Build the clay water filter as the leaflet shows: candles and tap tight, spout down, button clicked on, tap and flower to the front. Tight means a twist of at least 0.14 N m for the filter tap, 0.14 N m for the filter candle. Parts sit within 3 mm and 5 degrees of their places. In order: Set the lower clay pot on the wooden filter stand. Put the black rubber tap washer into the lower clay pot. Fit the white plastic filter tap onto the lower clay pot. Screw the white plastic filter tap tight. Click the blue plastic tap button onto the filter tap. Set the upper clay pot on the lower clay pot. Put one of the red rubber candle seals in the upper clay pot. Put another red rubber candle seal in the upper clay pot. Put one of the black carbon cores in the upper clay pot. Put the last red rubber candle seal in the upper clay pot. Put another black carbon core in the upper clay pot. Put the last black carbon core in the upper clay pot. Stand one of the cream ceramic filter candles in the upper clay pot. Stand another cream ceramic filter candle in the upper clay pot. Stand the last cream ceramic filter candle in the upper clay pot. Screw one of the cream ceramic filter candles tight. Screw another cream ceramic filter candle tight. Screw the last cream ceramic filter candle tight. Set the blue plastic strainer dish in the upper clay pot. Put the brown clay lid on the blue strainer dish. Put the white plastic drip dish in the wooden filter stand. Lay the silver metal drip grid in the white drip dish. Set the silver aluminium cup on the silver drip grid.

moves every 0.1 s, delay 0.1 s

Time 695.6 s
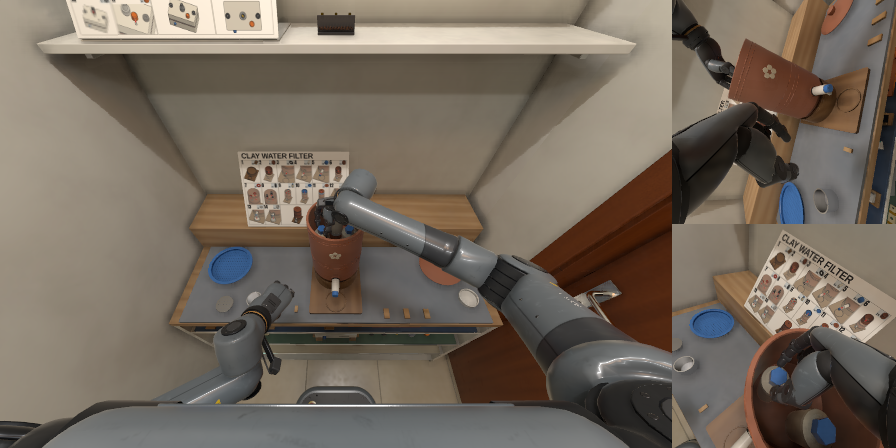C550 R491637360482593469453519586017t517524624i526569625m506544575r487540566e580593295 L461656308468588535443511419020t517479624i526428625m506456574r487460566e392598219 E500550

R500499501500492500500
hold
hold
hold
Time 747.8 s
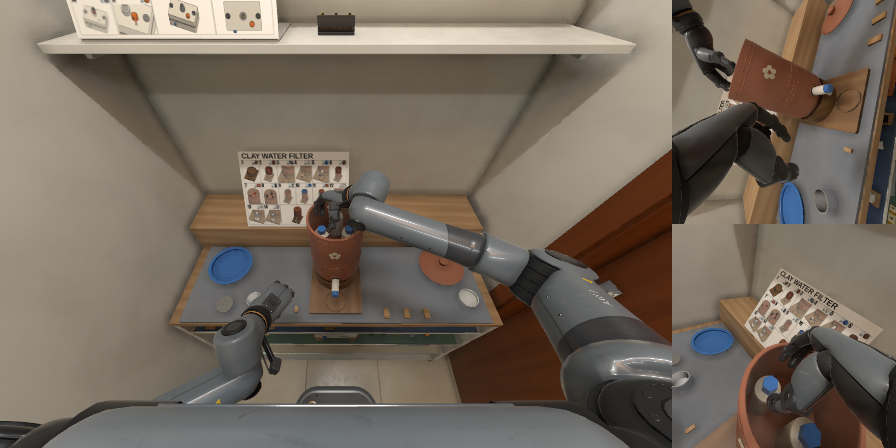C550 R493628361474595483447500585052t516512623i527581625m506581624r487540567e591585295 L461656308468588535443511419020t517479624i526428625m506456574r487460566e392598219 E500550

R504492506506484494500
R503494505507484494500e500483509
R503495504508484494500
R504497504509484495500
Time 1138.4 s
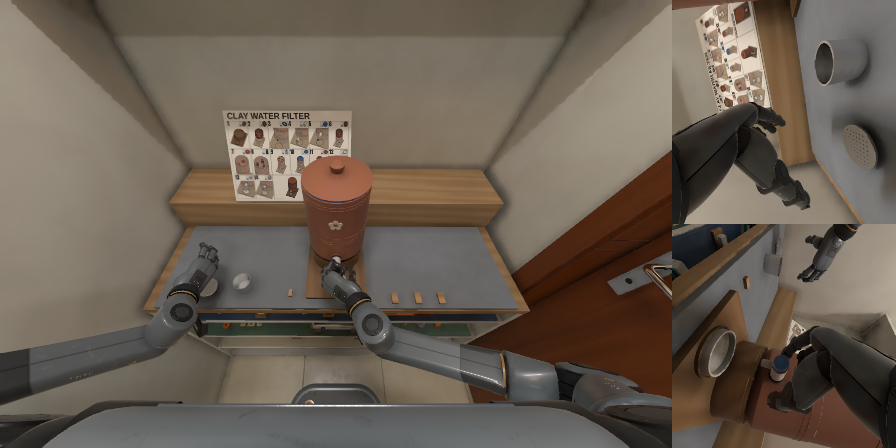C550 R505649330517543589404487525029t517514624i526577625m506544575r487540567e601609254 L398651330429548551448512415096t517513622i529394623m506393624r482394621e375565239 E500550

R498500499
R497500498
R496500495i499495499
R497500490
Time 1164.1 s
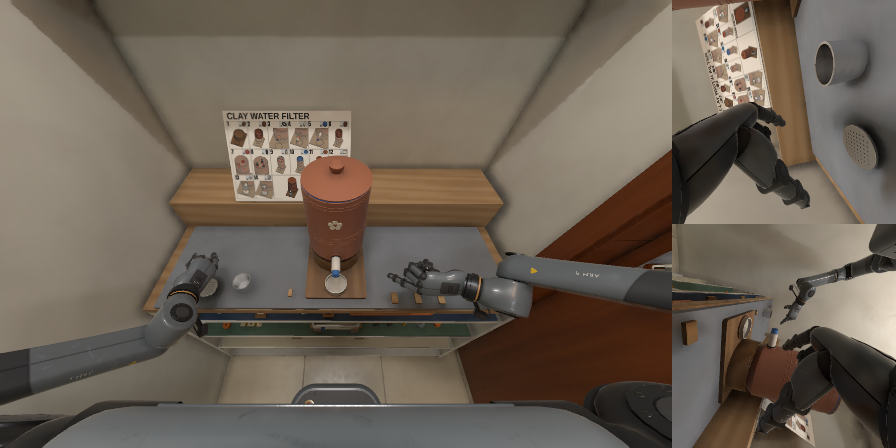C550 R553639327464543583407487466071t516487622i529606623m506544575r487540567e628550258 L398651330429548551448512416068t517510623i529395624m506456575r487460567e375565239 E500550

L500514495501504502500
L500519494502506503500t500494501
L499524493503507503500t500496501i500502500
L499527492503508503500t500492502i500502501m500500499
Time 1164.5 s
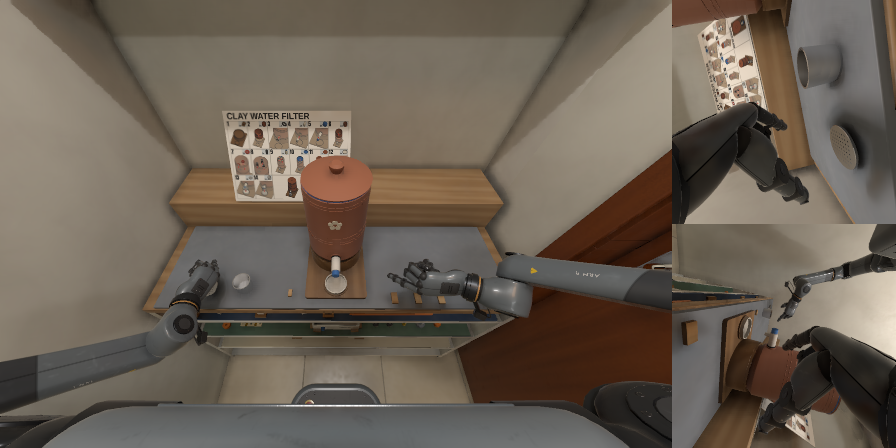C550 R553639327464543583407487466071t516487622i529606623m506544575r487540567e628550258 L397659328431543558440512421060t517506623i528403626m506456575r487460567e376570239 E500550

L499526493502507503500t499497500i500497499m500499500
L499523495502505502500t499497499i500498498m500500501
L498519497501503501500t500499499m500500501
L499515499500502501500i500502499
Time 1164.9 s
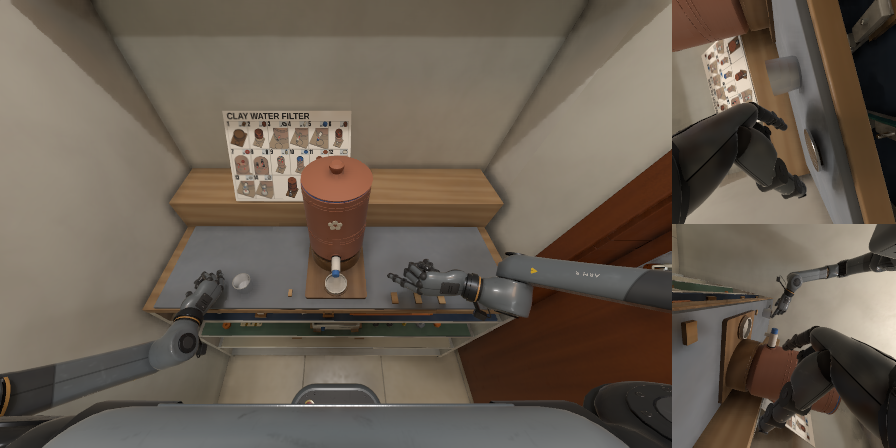C550 R553639327464543583407487466071t516487622i529606623m506544575r487540567e628550258 L397669326435539565434513426055t517502623i528403625m506456575r487460567e378577239 E500550

L499512501t500497500i500502500
L499509501t500500501i500502500
L500506501t500501500
L500504501e501502504
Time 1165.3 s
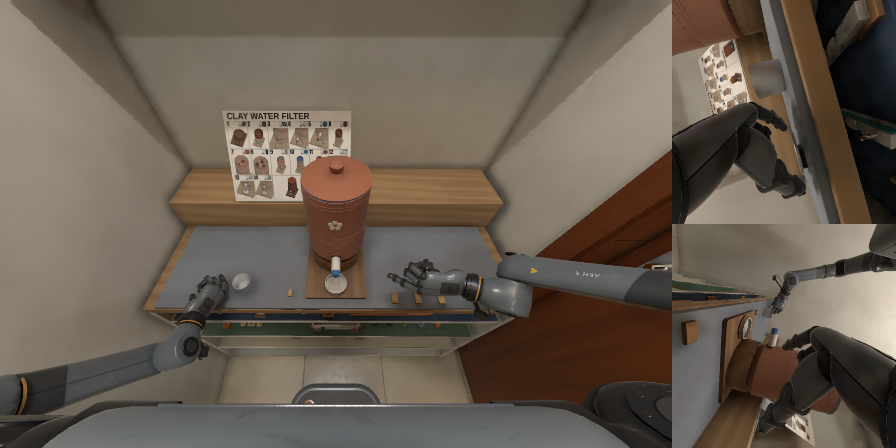C550 R553639327464543583407487466071t516487622i529606623m506544575r487540567e628550258 L397673326435539566433512427054t517501624i528406625m506456575r487460567e380581239 E500550

hold
hold
hold
hold
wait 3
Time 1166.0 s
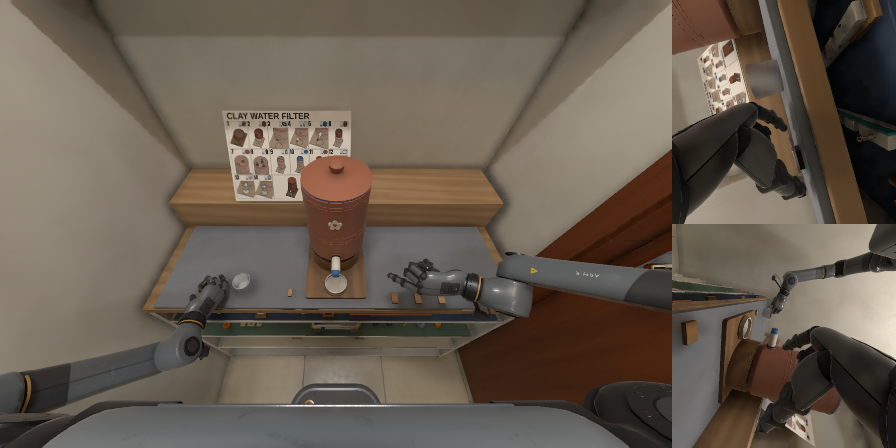C550 R553639327464543583407487466071t516487622i529606623m506544575r487540567e628550258 L397674326435539565433512427054t517502623i528406625m506456575r487460567e380581240 E500550

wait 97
L500501499t500497500i500503500
L499503499499500501500t500494501i500505501m500500499
L499504499t500497500i500502500
L500503500t500495500i500505500
L500502500t500490500i499509500m500500497r500500498
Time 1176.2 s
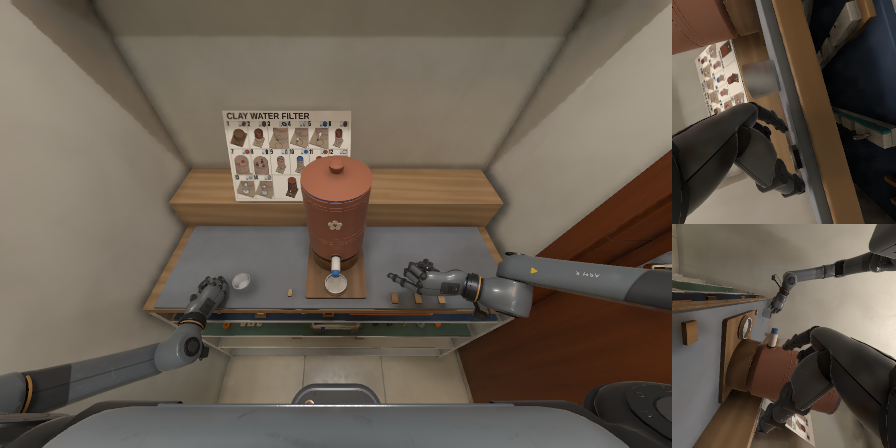C550 R553639327464543583407487466071t516487622i529606623m506544575r487540567e628550258 L396675326435539565433511427048t517498624i528409625m506456575r487460567e380582240 E500550

Lt500501500i500499500m500500501r500499500
Lm500500501r500500501
Lt500507500
Lt500503500
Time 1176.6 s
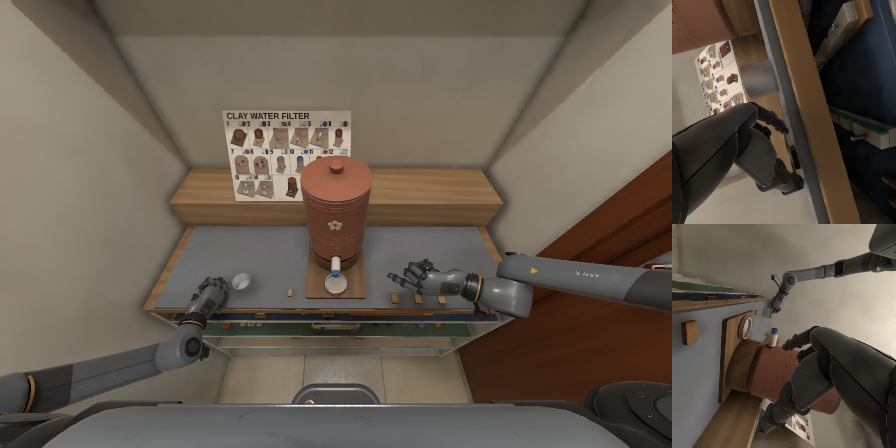C550 R553639327464543583407487466071t516487622i529606623m506544575r487540567e628550258 L396675326435539565433511427047t517497624i527410625m506456575r487460567e380582240 E500550

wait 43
L500499500t500499500i500502500
Lt500497500i500504500
Lt500497500
Lt500497500i500504500
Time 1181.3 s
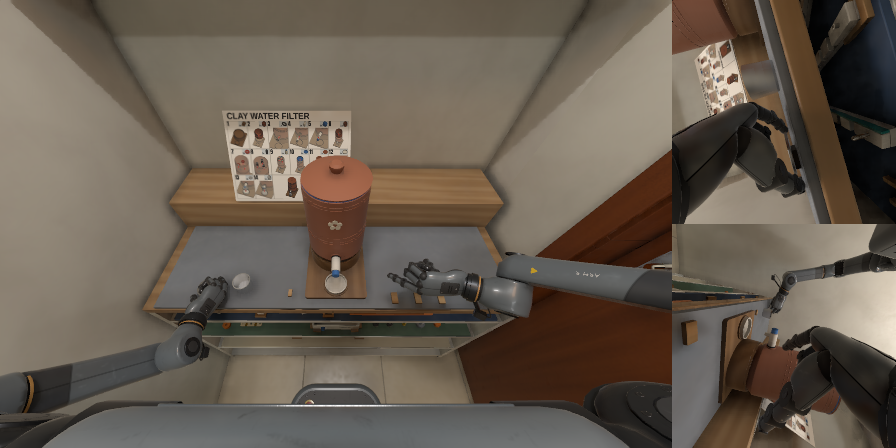C550 R553639327464543583407487466071t516487622i529606623m506544575r487540567e628550258 L396675326435539565433511427046t517497624i527412625m506456575r487460567e380581240 E500550

Lt500497500i500504500
Lt500497500i500504500
Lt500497500i500504500
Lt500497500i500504500
Lt500501500i500501500
Lt500496500i500505500m500500499r500500498
Lt500492500i499508499m500500497r500500497
hold
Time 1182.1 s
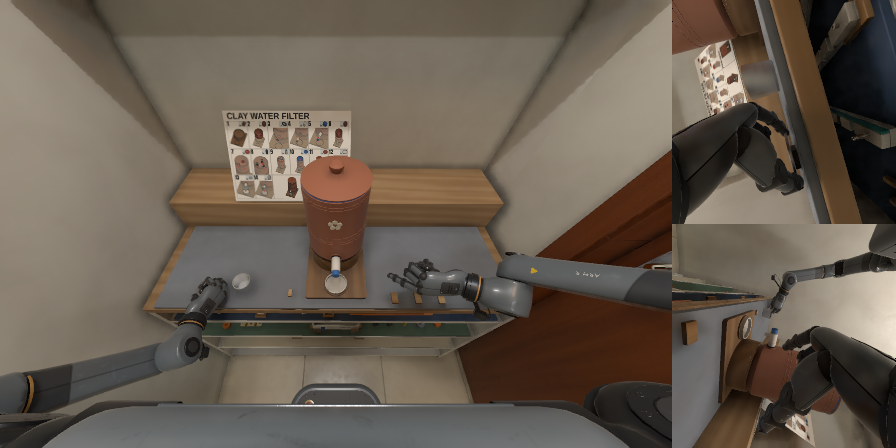C550 R553639327464543583407487466071t516487622i529606623m506544575r487540567e628550258 L396675326435539565433511427040t517494624i527418625m506456574r487460565e380581240 E500550

Lt501490500i500509499m500500497r500500497
Lm500500497r500500497
Lm500500497r500500497
Lm500500497r500500497
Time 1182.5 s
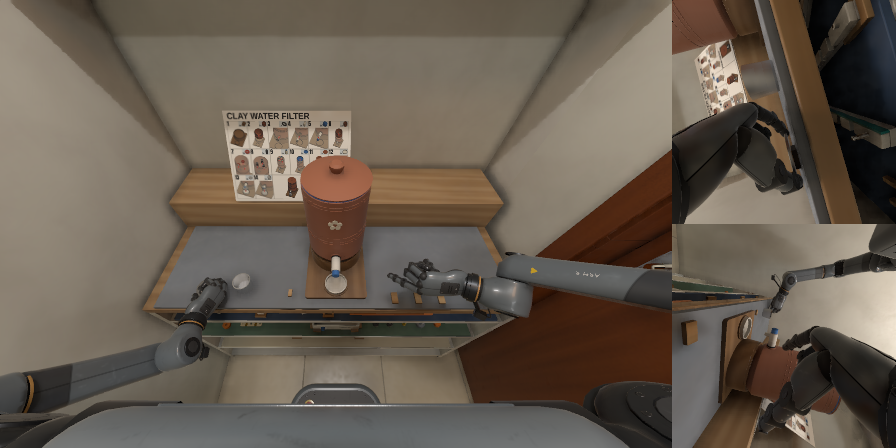C550 R553639327464543583407487466071t516487622i529606623m506544575r487540567e628550258 L396675326435539565433511427039t516493624i527418625m506456570r487460562e380581240 E500550

hold
Lm500500497r500500497
hold
hold
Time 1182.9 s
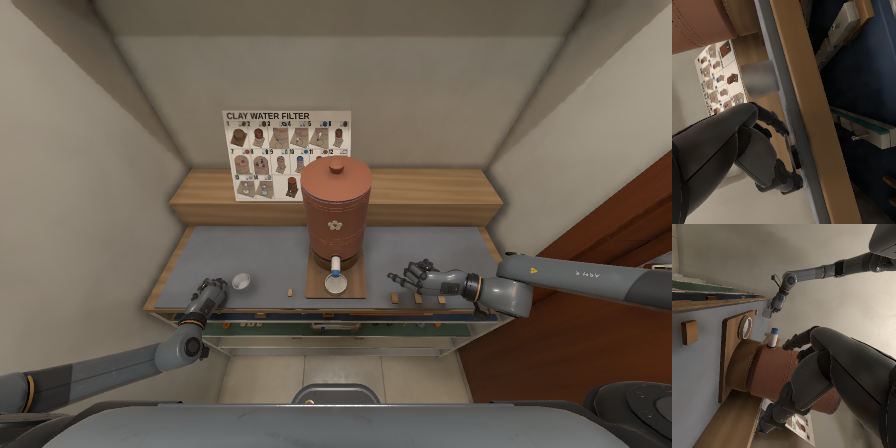C550 R553639327464543583407487466071t516487622i529606623m506544575r487540567e628550258 L396675326435539565433511427039t516493624i527418625m506456566r487460558e380581240 E500550

Lm500500497r500499499
hold
hold
Lm500499499r500499499
hold
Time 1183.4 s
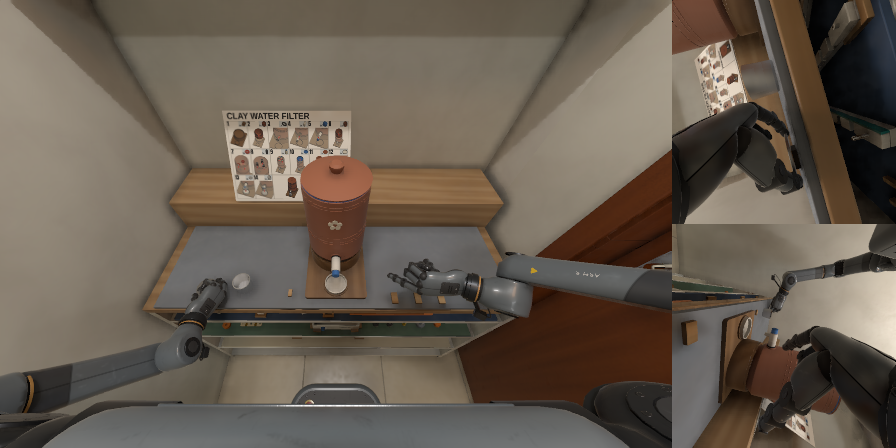C550 R553639327464543583407487466071t516487622i529606623m506544575r487540567e628550258 L396675326435539565433511427040t516493624i527418625m506455563r487458557e380581240 E500550

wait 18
Lt503490500r500499500
hold
hold
hold
hold
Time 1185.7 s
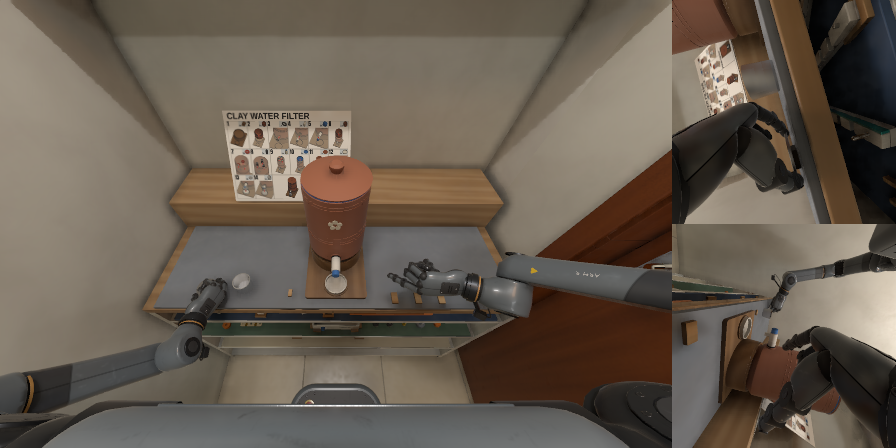C550 R553639327464543583407487466071t516487622i529606623m506544575r487540567e628550258 L396675326435539565433511427040t517493624i527418625m506455563r486457557e380581240 E500550

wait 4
Lt500491500
hold
hold
L500499500
L500497500
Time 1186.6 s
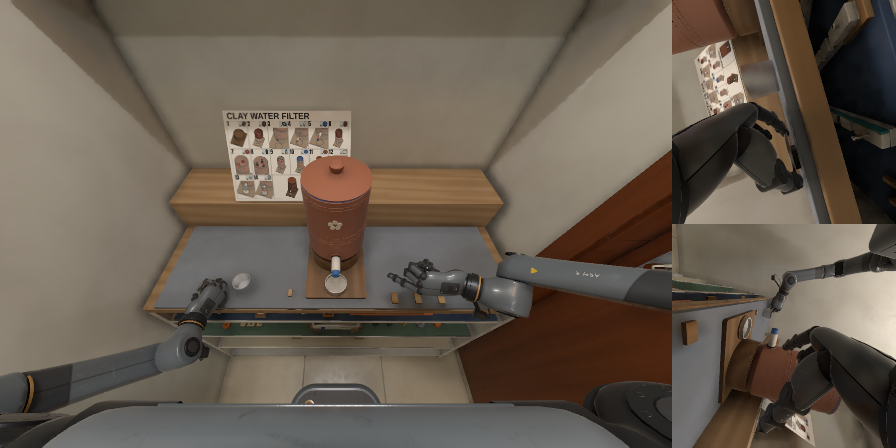C550 R553639327464543583407487466071t516487622i529606623m506544575r487540567e628550258 L396675326435539565433511427040t516493624i527418625m506455563r486457557e380581240 E500550

L500494500
L500492500
L500491500
L500490499
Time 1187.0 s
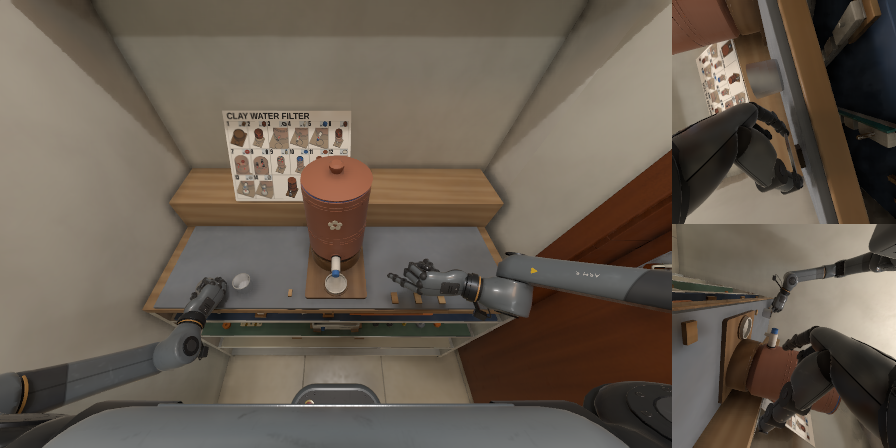C550 R553639327464543583407487466071t516487622i529606623m506544575r487540567e628550258 L396672326435539565433511427040t516493624i527418625m506455563r486457557e379579240 E500550

L500490499
L500491500
L500495500
L500498500
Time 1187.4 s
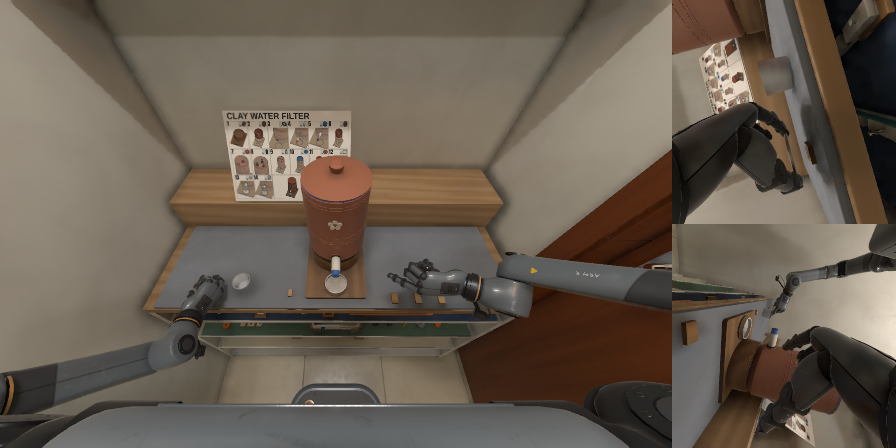C550 R553639327464543583407487466071t516487622i529606623m506544575r487540567e628550258 L397668326435539565433511427040t516493624i527418625m506455563r486457557e378576239 E500550

hold
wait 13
Lt502491500
hold
hold
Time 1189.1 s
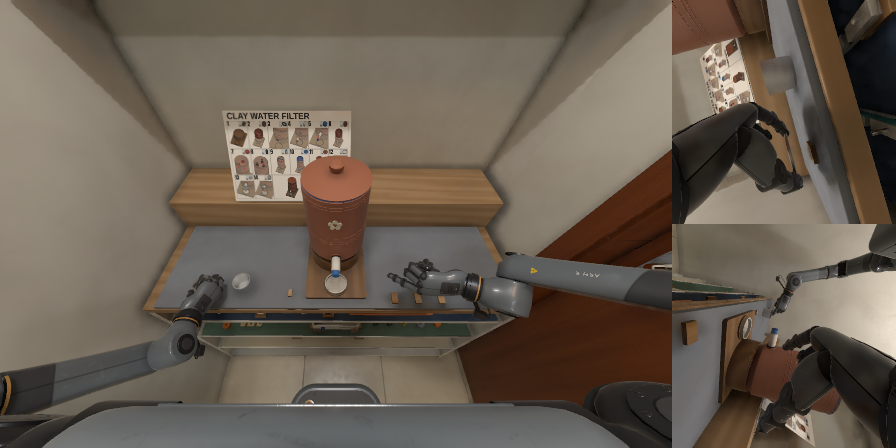C550 R553639327464543583407487466071t516487622i529606623m506544575r487540567e628550258 L396668326435539565433511427040t517493624i527418625m506455563r486457557e378576239 E500550

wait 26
Lt500491500
hold
hold
hold
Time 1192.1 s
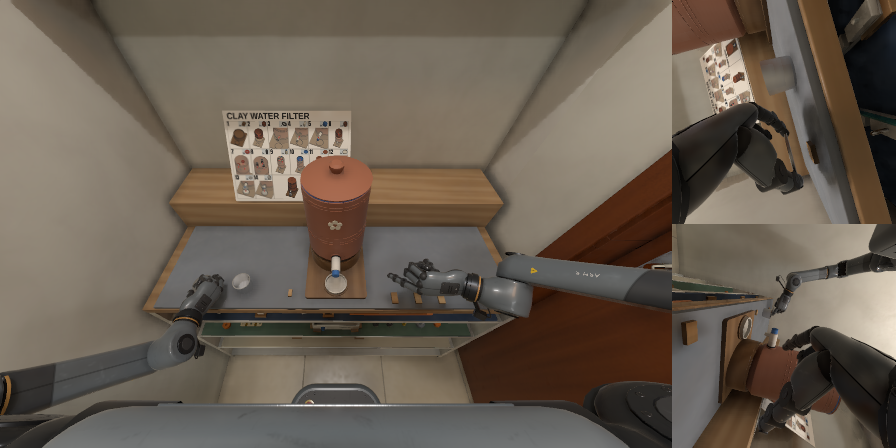C550 R553639327464543583407487466071t516487622i529606623m506544575r487540567e628550258 L396668326435539565433511427040t516493624i527418625m506455563r486457557e378576239 E500550

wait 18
Lt502491500
hold
hold
hold
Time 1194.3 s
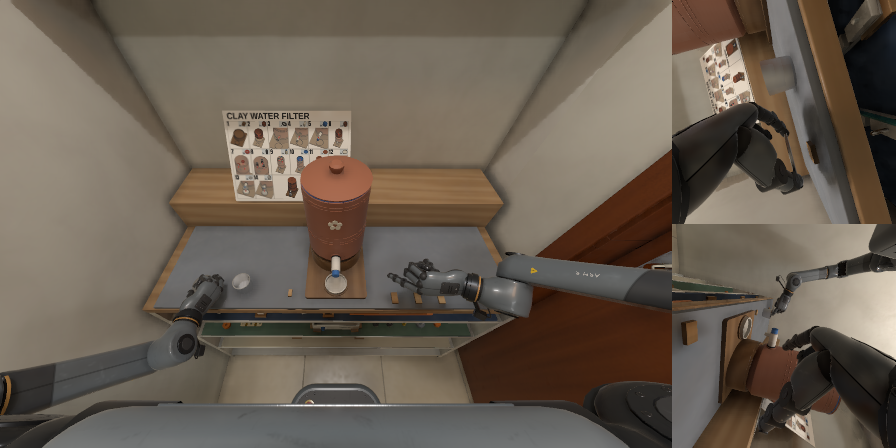C550 R553639327464543583407487466071t516487622i529606623m506544575r487540567e628550258 L396668326435539565433511427040t517493624i527418625m506455563r486457557e378576239 E500550

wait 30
L501498500
L502495500500501500500
L504492499
L507489498499502500500
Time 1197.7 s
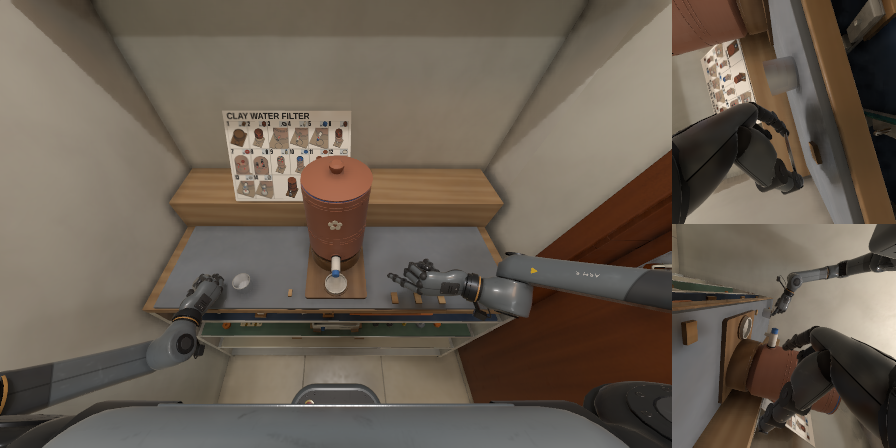C550 R553639327464543583407487466071t516487622i529606623m506544575r487540567e628550258 L397666326435539566432511427040t517493624i527418625m506455563r486457557e377574239 E500550

L513488498499503500500
L519488498499503500500
L526490497500503500500
L530492496500503500500
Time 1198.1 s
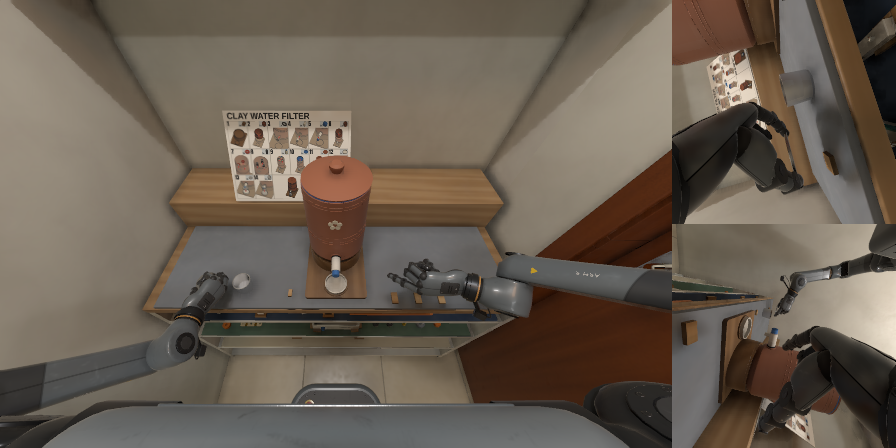C550 R553639327464543583407487466071t516487622i529606623m506544575r487540567e628550258 L406661325439540568429510430040t517493624i527418625m506455563r486457557e377572238 E500550

L534494495500503500500
L535496495500503500500e503511503
L536498495500503500500e505513504
L538498496500503500500e506517503
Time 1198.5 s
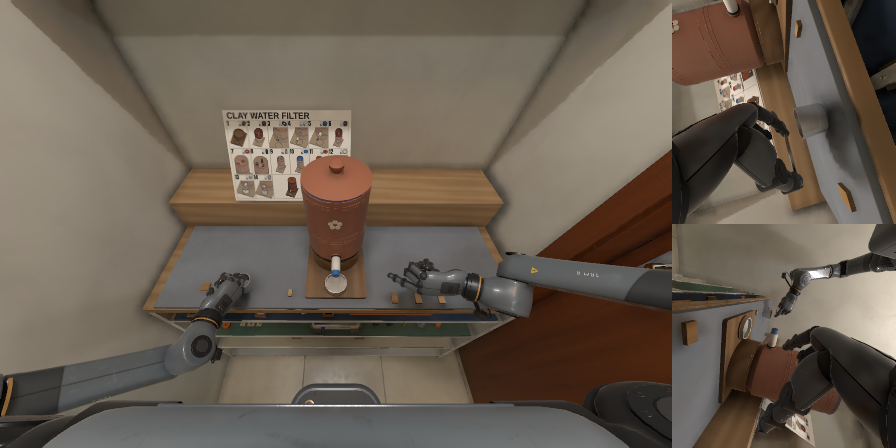C550 R553639327464543583407487466071t516487622i529606623m506544575r487540567e628550258 L421659323442540571426510433040t517493624i527418625m506455563r486457557e378576239 E500550

L540500496500503500500e508520502
L541502496500504500500
L542502495500504500500
L542503495500503500500
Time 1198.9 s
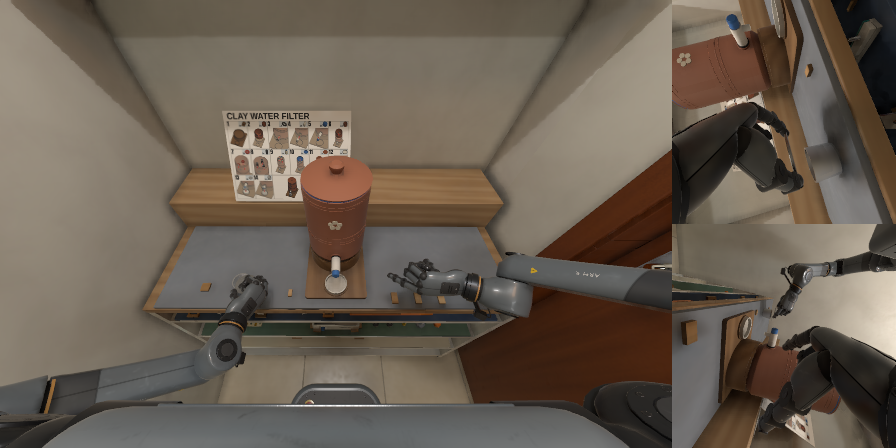C550 R553639327464543583407487466071t516487622i529606623m506544575r487540567e628550258 L439660321445540574423510437040t517493624i527418625m506455563r486457557e383587240 E500550

L542503495500503499500
L542503495500503499500
L541503496500503500500e518524507
L540504496500503500500
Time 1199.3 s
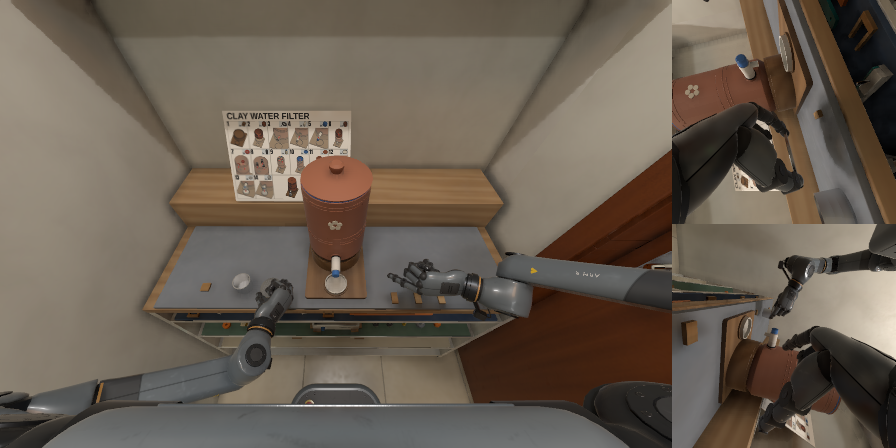C550 R553639327464543583407487466071t516487622i529606623m506544575r487540567e628550258 L458661320448540576420510440040t517493624i527418625m506455563r486457557e390598242 E500550

L539504497500503500500
L537505497500503500500
L536506497500503500500
L536506497
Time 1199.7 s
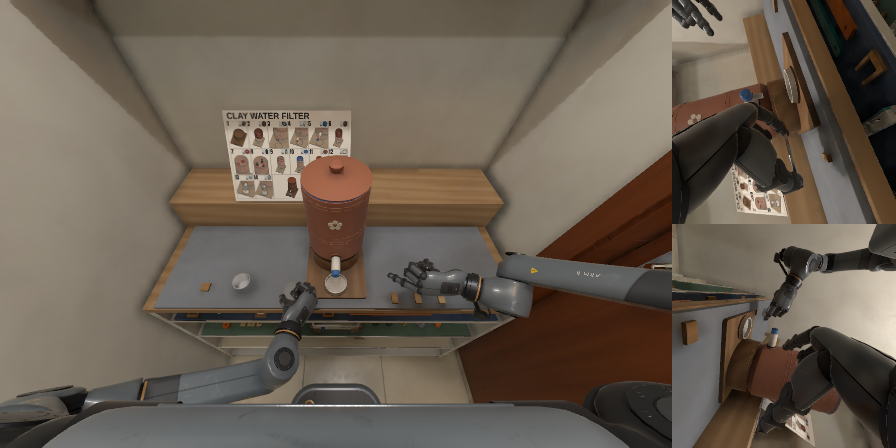C550 R553639327464543583407487466071t516487622i529606623m506544575r487540567e628550258 L475664319451540578418510444040t517493624i527418625m506455563r486457557e400608243 E500550

L535505498500502499500e524517507
L533505498500502499500e523514508
L530504499500502500500
L528503500
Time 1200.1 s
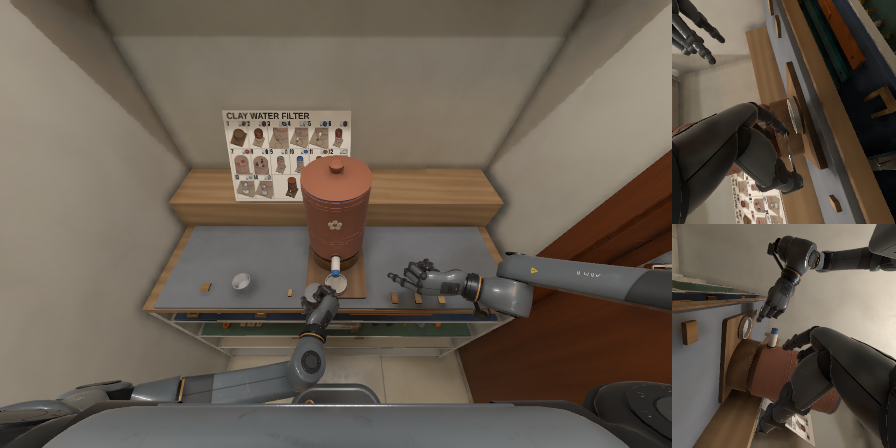C550 R553639327464543583407487466071t516487622i529606623m506544575r487540567e628550258 L490666318454539579416510446040t517493624i527418625m506455563r486457557e411615246 E500550

L525502501
L522502502
L518502503
L514501505
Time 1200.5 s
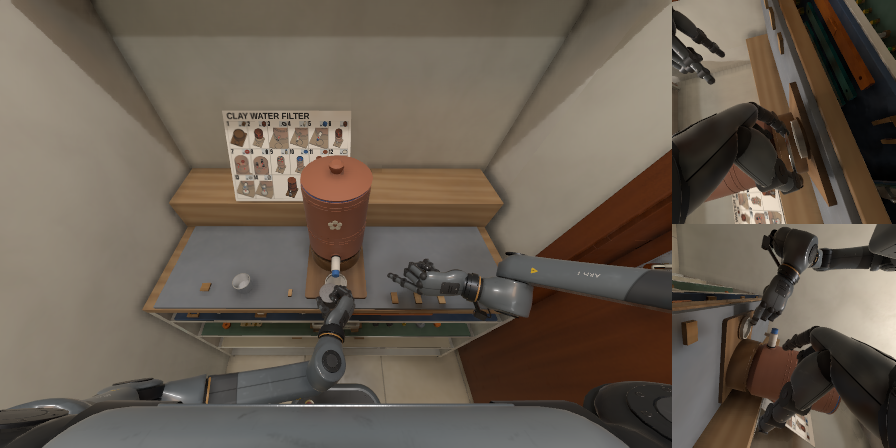C550 R553639327464543583407487466071t516487622i529606623m506544575r487540567e628550258 L500667319454539579416510446040t517493624i527418625m506455563r486457557e420619248 E500550

L510501506
L506501506
L503500505
L501500503
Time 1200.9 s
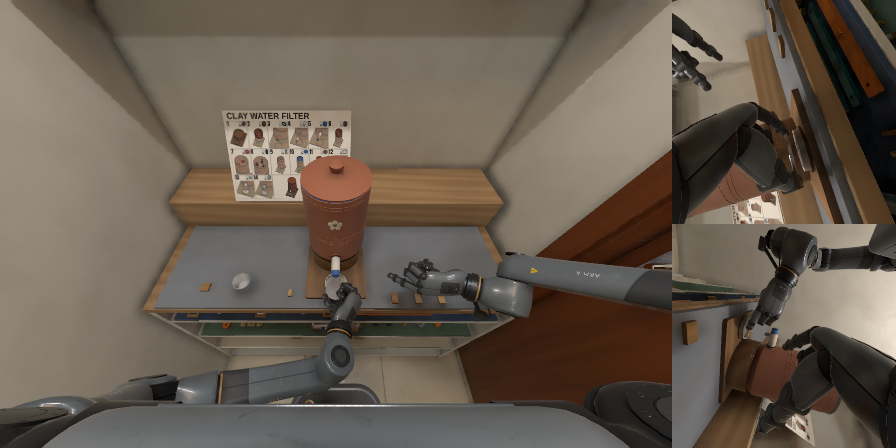C550 R553639326464543583407487466071t516487622i529606623m506544575r487540567e628550258 L503667322454540579416510446040t517493624i527418625m506455563r486457557e423620249 E500550

hold
hold
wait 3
Lt500491500
hold
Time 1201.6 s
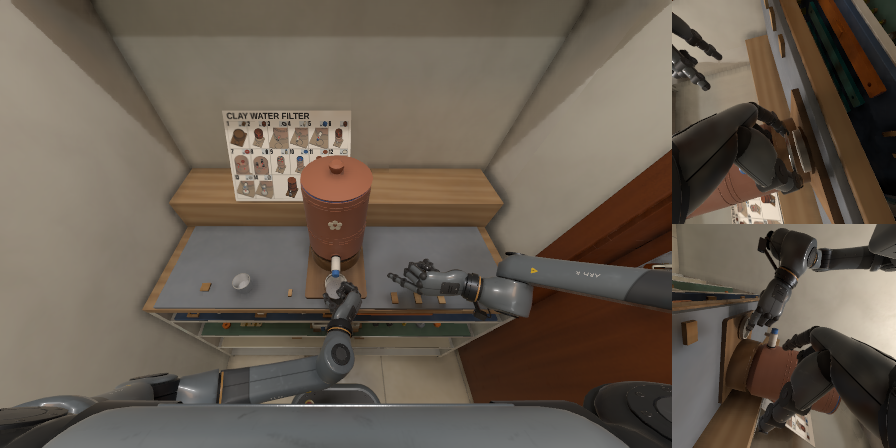C550 R553639327464543583407487466071t516487622i529606623m506544575r487540567e628550258 L503667322454540579416510446040t517493624i527418625m506455563r486457557e423620249 E500550

hold
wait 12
Lt502491500
hold
hold
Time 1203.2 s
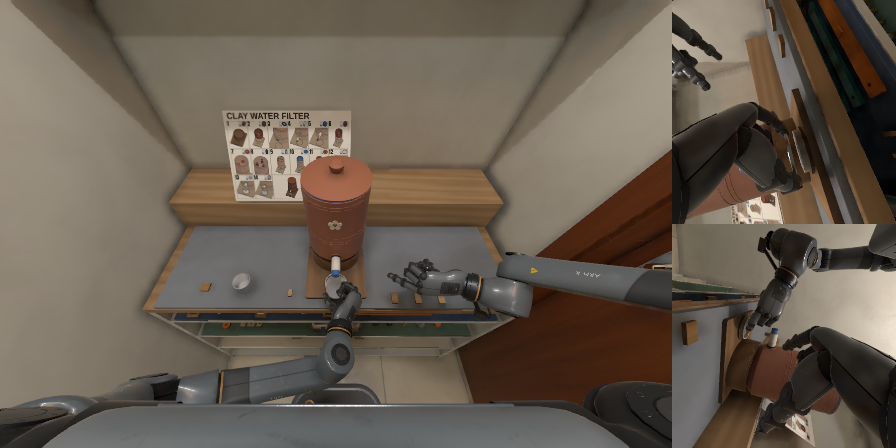C550 R553639327464543583407487466071t516487622i529606623m506544575r487540567e628550258 L503667322454540579416510446040t516493624i527418625m506455563r486457557e423620249 E500550

hold
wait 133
L500500501
L500500502
L500500503
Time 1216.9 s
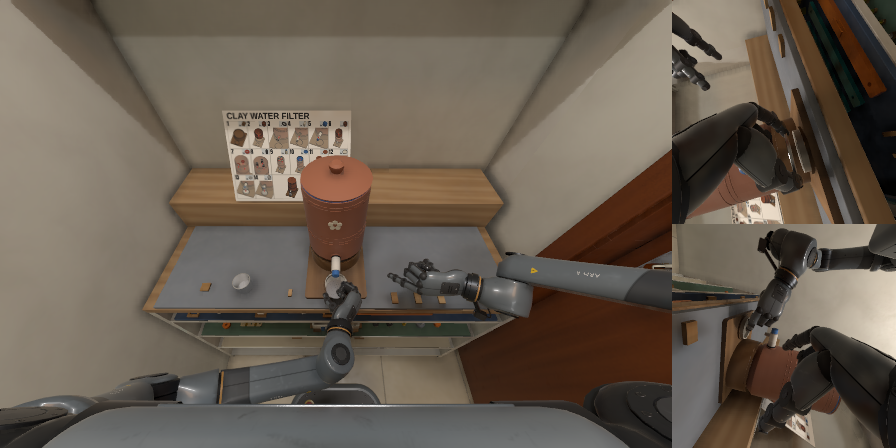C550 R553639327464543583407487466071t516487622i529606623m506544575r487540567e628550258 L503667322454540579416510446040t516493624i527418625m506455563r486457557e423620249 E500550

L500501505
L500501507
L500501508
L499501508
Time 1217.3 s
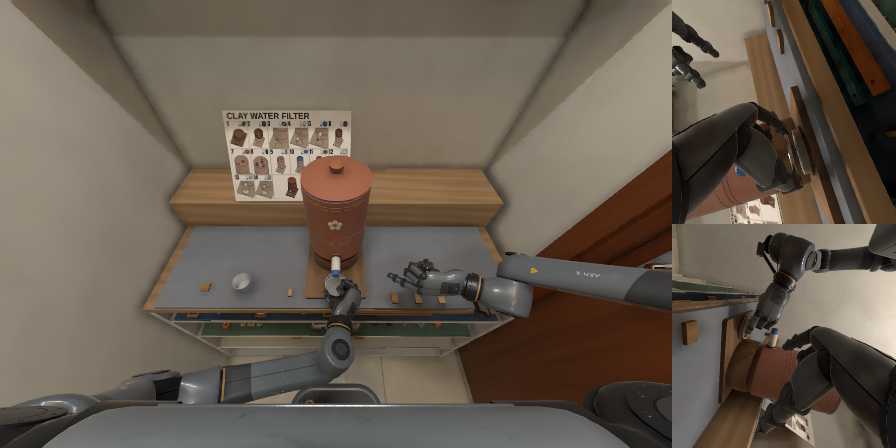C550 R553639327464543583407487466071t516487622i529606623m506544575r487540567e628550258 L503668325454540579416510446040t516493624i527418625m506455563r486457557e424620251 E500550

L499501507
L500501506
L500500506
L500500505
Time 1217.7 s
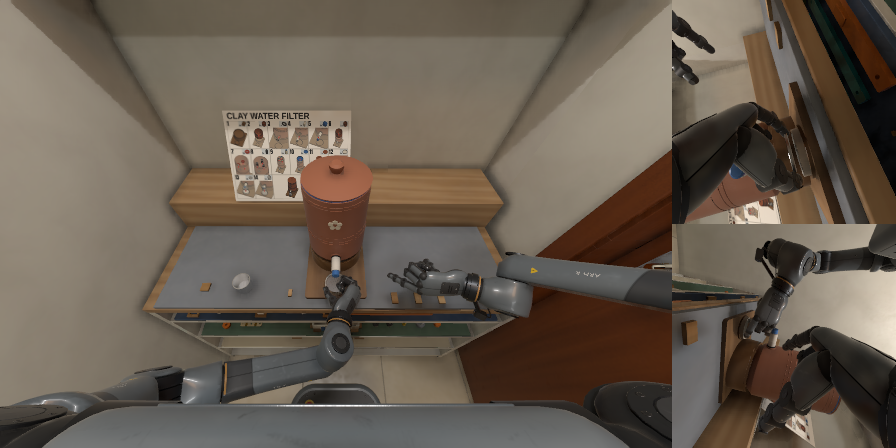C550 R553639327464543583407487466071t516487622i529606623m506544575r487540567e628550258 L503668328454540579416510446040t516493624i527418625m506455563r486457557e424620252 E500550

L500500504
hold
L500499501
hold
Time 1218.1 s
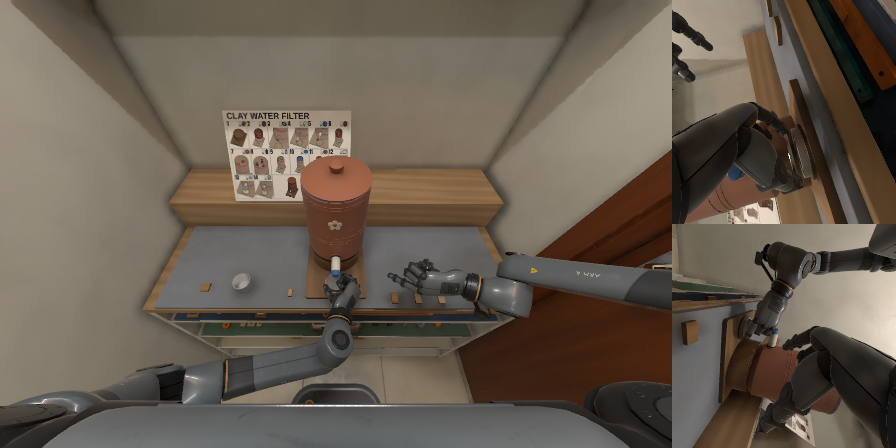C550 R553639327464543583407487466071t516487622i529606623m506544575r487540567e628550258 L503668329454540579416510446040t516493624i527418625m506455563r486457557e424620253 E500550

L500500500
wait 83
L500501499
hold
L499501499
hold
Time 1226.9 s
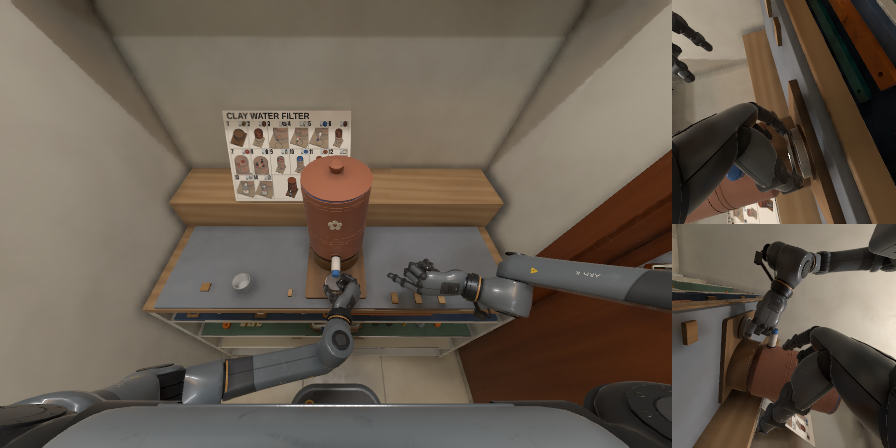C550 R553639327464543583407487466071t516487622i529606623m506544575r487540567e628550258 L503669329454540579416510446040t516493624i527418625m506455563r486457557e424620253 E500550

L500500499
hold
L500500500
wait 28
Lt503491500
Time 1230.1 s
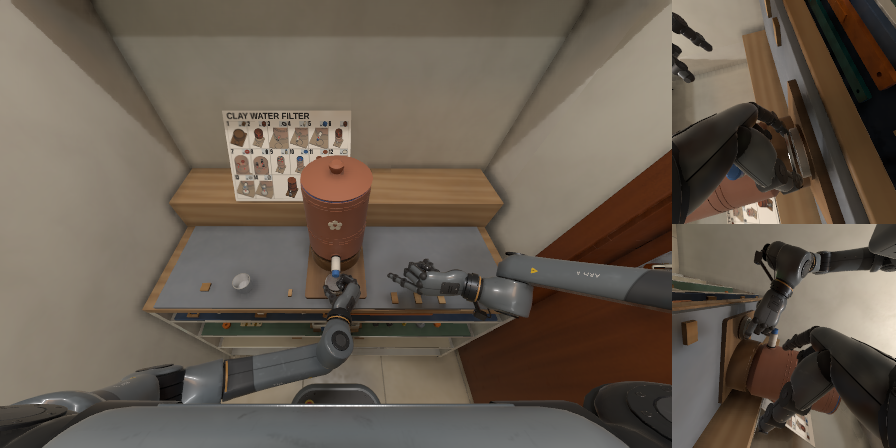C550 R553639327464543583407487466071t516487622i529606623m506544575r487540567e628550258 L503669329454540579416510446040t516493624i527418625m506455563r486457557e424620252 E500550

hold
hold
hold
hold
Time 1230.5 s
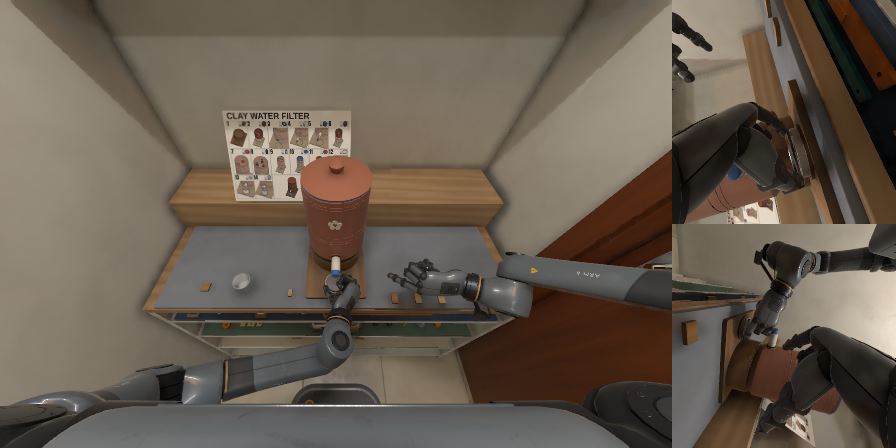C550 R553639327464543583407487466071t516487622i529606623m506544575r487540567e628550258 L503669329454540579416510446040t518493624i527418625m506455563r486457557e424620252 E500550

Lt500491500
hold
hold
hold
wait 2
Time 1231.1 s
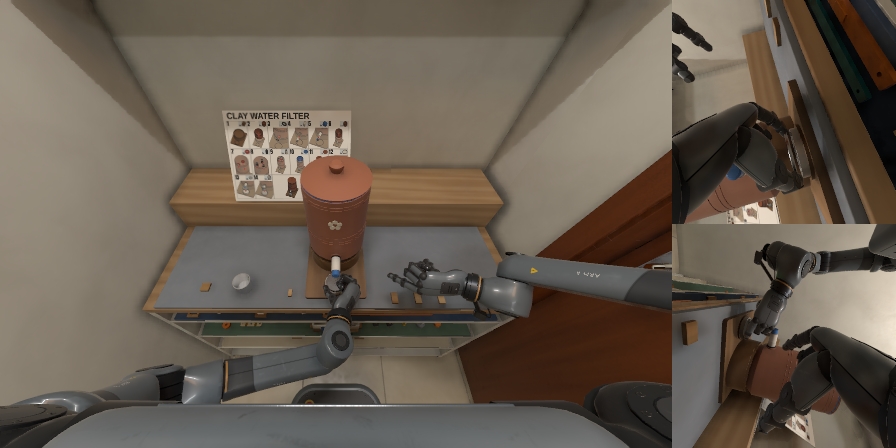C550 R553639327464543583407487466071t516487622i529606623m506544575r487540567e628550258 L503669329454540579416510446040t517493624i527418625m506455563r486457557e424620252 E500550

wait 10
Lt500492500i500507500
Lt500494500i500506500
Lt500495500i500505500m500500502r500500501
Lt500496500i500504500r500501502
Lt500497500m500501503
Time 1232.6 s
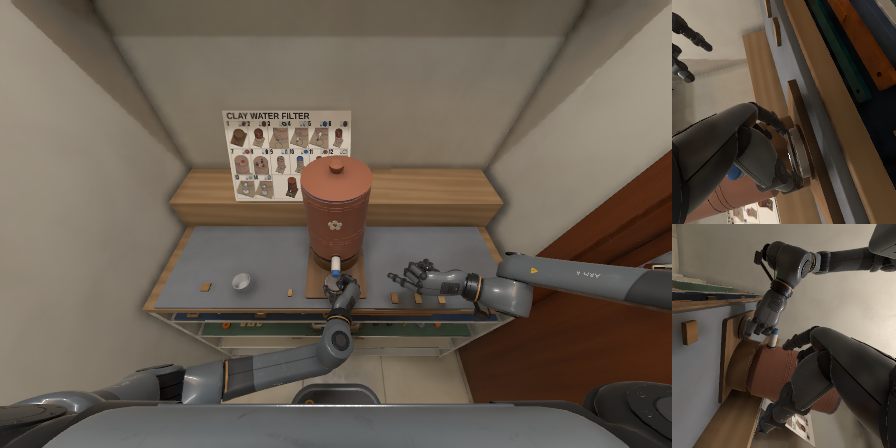C550 R553639327464543583407487466071t516487622i529606623m506544575r487540567e628550258 L503669329454540579416510446040t517493624i527418625m506455564r487458558e424620252 E500550

Li500503500m500501503r500501502
Lm500501503r500501502
Lt501497500m500500503r500500503
Lr500500502
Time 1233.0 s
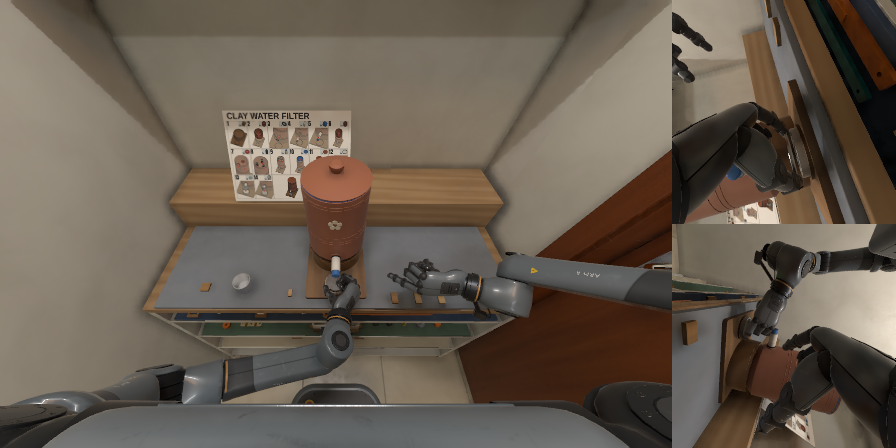C550 R553639327464543583407487466071t516487622i529606623m506544575r487540567e628550258 L503669329454540579416510446040t517494624i527418625m506456568r487459560e424620252 E500550

Lr500500502
Lt500498500i500503500m500500501
hold
hold
Lt500497500m500500501
Li500502500
hold
Lr500500501
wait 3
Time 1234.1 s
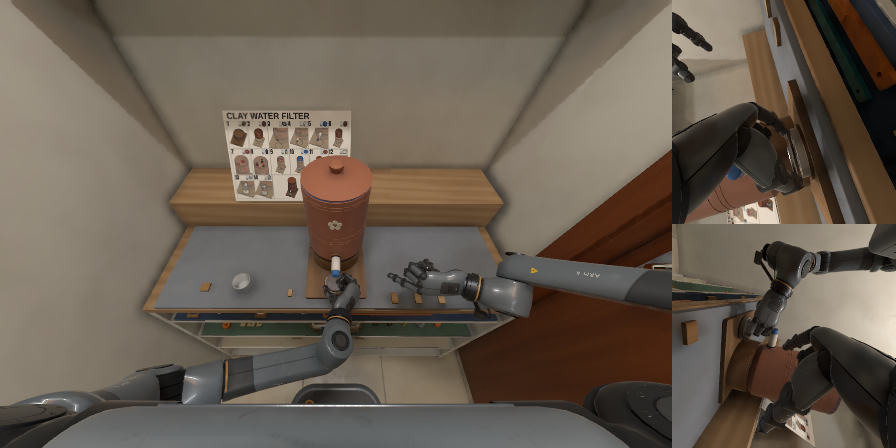C550 R553639327464543583407487466071t516487622i529606623m506544575r487540567e628550258 L503669329454540579416510446041t517494624i527417625m506456570r487459563e424620252 E500550

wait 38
Lt500498500i500502500
Lt500499500i500501500
Lt500501500i500499500
Lt500502500i500498500
Lt500502500i500498500
Lt500504500i500494500m500500501
Lt500504500i501493500m500500502r500501502
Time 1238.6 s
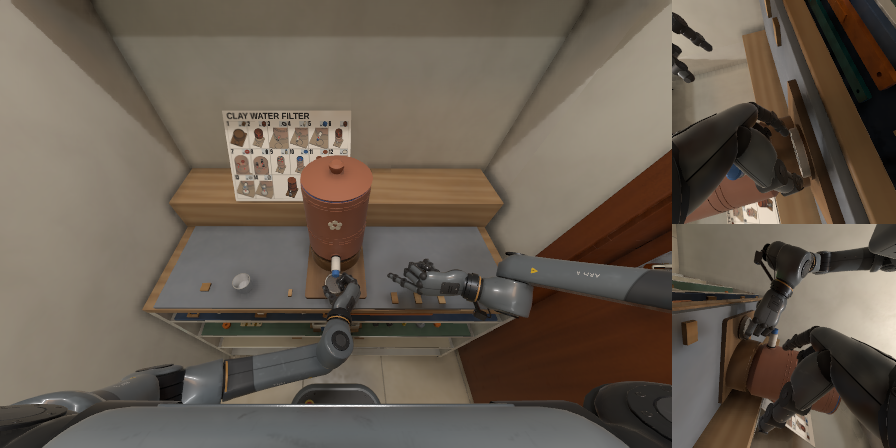C550 R553639327464543583407487466071t516487622i529606623m506544575r487540567e628550258 L503669329454540579416510446043t517496624i527415625m506456570r487459563e424620253 E500550

Lm500500503r500501503
Lt500501500m500500503
Lr500500502
hold
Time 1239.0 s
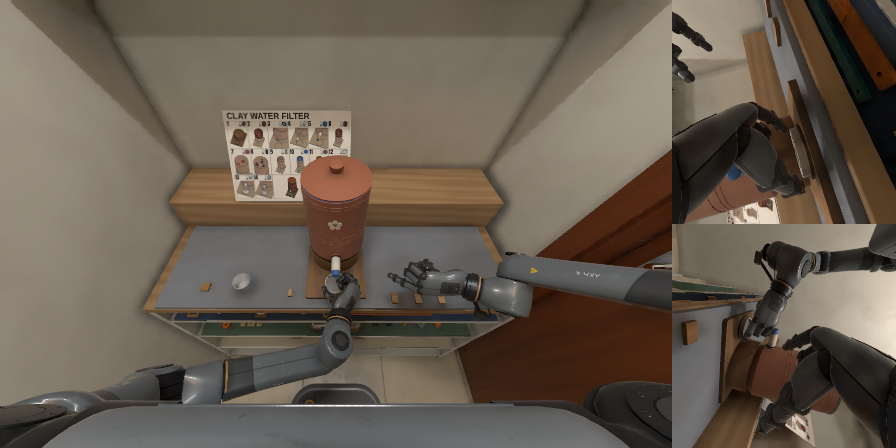C550 R553639327464543583407487466071t516487622i529606623m506544575r487540567e628550258 L503669329454540579416510446050t517499624i528409625m506456574r487460566e424620253 E500550

Lm500500501
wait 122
L500500499t500501500i500498500
L500499498t500504500i500496500
L501498495
L501498491t500503500i500497500
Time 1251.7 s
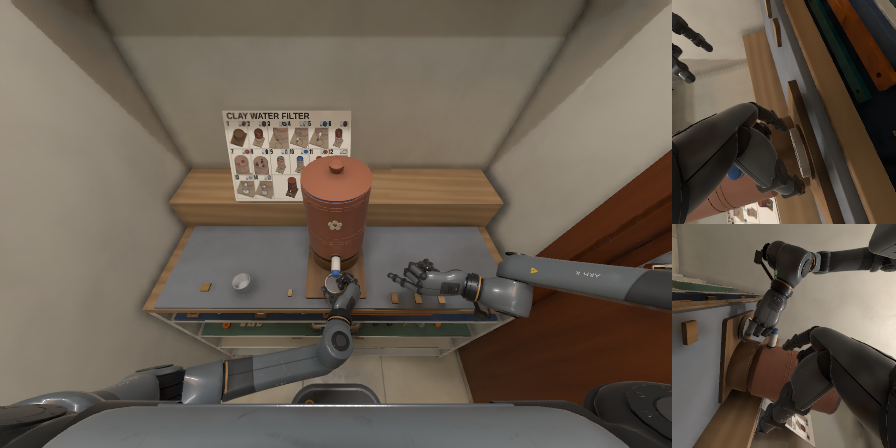C550 R553639327464543583407487466071t516487622i529606623m506544575r487540567e628550258 L503669328454540579416510446053t516501624i528406625m506456575r487460567e424620252 E500550

L501498487t500503500i500497500e498500497
L501498484t500503500i500497500
L497498482
L492498482500500501500t500503500i500498500
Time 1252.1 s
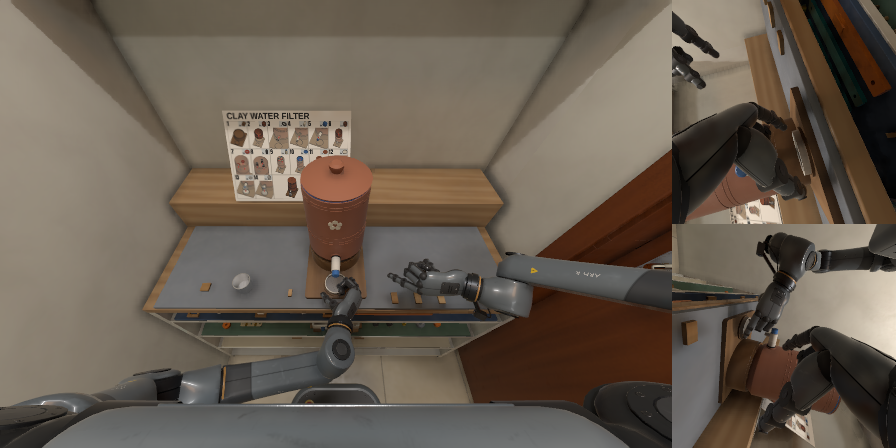C550 R553639327464543583407487466071t516487622i529606623m506544575r487540567e628550258 L503668322454540579416510446059t516505624i528402625m506456575r487460567e422620249 E500550

L483498485500501502500
L475498489500501502500t500503500i500497500
L467497492500501503500t501501500
L462497494501501503500t501502499i500498499
